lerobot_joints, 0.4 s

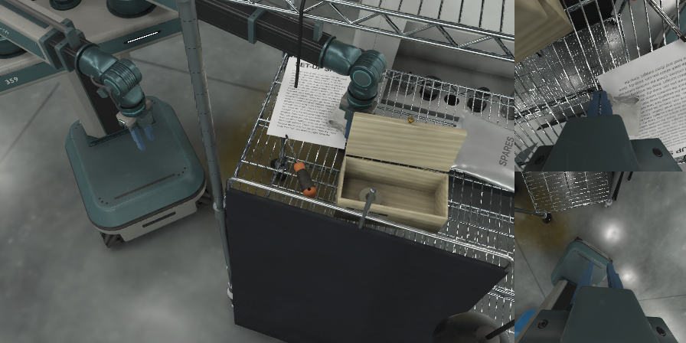R joints -29 19 21 0 -90 0, 432 48 815, -1 0 -100, 50 -87 -1, 24. L joints 31 152 156 1 -90 -91, 657 536 815, 1 -2 -100, -86 -51 0, 2. Torso joints 565. Camera 1213 4 1812, -48 22 -85, 44 90 -1
{"right_j1.pos": -29.4, "right_j2.pos": 18.6, "right_j3.pos": 21.4, "right_j4.pos": 0.5, "right_j5.pos": -90.3, "right_j6.pos": -0.4, "right_grip.pos": 30, "left_j1.pos": 31.4, "left_j2.pos": 152.3, "left_j3.pos": 155.8, "left_j4.pos": 1.0, "left_j5.pos": -90.1, "left_j6.pos": -90.9, "left_grip.pos": 2, "t1.pos": 564.6}

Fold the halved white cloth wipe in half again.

{"right_j1.pos": -29.4, "right_j2.pos": 18.6, "right_j3.pos": 21.4, "right_j4.pos": 0.5, "right_j5.pos": -90.3, "right_j6.pos": -0.4, "right_grip.pos": 30, "left_j1.pos": 35.8, "left_j2.pos": 153.9, "left_j3.pos": 157.4, "left_j4.pos": 13.0, "left_j5.pos": -91.2, "left_j6.pos": -95.1, "left_grip.pos": 2, "t1.pos": 565.0}
